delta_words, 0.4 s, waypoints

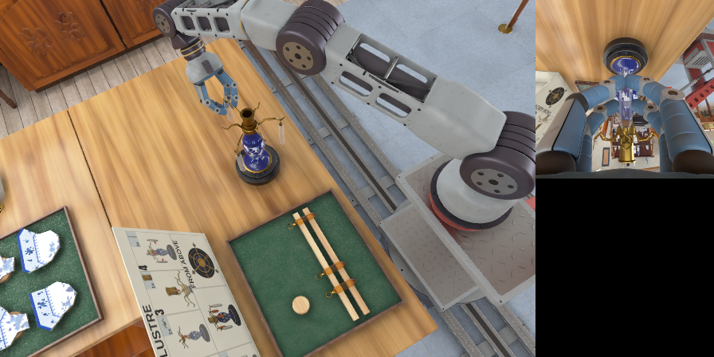R -187 861 652, 37 80 -47, 79 0 62, 0, tips 18 -6 146, 18 7 146, -18 15 147, -18 -14 147. Base. Camera 1037, -7 89 44, 100 8 0

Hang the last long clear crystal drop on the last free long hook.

R right 11 down 11 near 14 tipaway 0t500503499i500495498m500493498r500507498 B500500500
